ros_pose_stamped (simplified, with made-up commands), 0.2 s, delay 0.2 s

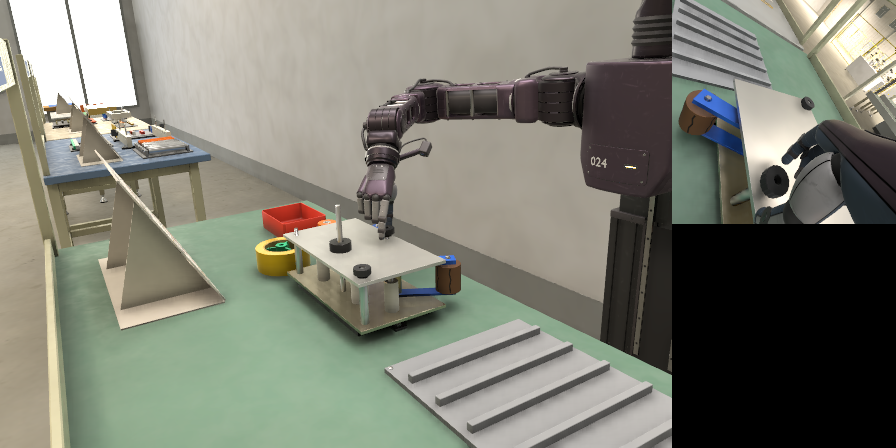R 466 -208 127, 0 0 -100, 70 72 -1, 32, tips 12 9 104, 12 71 106, 5 37 62, -8 34 55, -18 33 50. Base. Camera 967 615 445, -42 -86 -30, -89 46 -7
pose: {position: {x: 0.4664, y: -0.2076, z: 0.1268}, orientation: {x: -0.376, y: -0.927, z: 0.003, w: 0.000}}
gripper: {position: 0.0322}
thumb: {thumb_x: 0.0125, thumb_y: 0.0089, thumb_z: 0.1044}
index: {index_x: 0.0124, index_y: 0.0707, index_z: 0.1056}
middle: {middle_x: 0.0052, middle_y: 0.0367, middle_z: 0.0624}
ring: {ring_x: -0.0084, ring_y: 0.0337, ring_z: 0.0552}
little: {little_x: -0.0180, little_y: 0.0327, little_z: 0.0499}
base: {forward: 0.0000, left: 0.0000, turn_left: 0.000}

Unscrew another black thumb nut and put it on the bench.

pose: {position: {x: 0.4662, y: -0.2079, z: 0.1268}, orientation: {x: -0.377, y: -0.926, z: 0.002, w: 0.000}}
gripper: {position: 0.0243}
thumb: {thumb_x: 0.0125, thumb_y: 0.0138, thumb_z: 0.1044}
index: {index_x: 0.0125, index_y: 0.0644, index_z: 0.1052}
middle: {middle_x: 0.0052, middle_y: 0.0367, middle_z: 0.0625}
ring: {ring_x: -0.0084, ring_y: 0.0336, ring_z: 0.0550}
little: {little_x: -0.0178, little_y: 0.0326, little_z: 0.0497}
base: {forward: 0.0001, left: 0.0000, turn_left: 0.000}
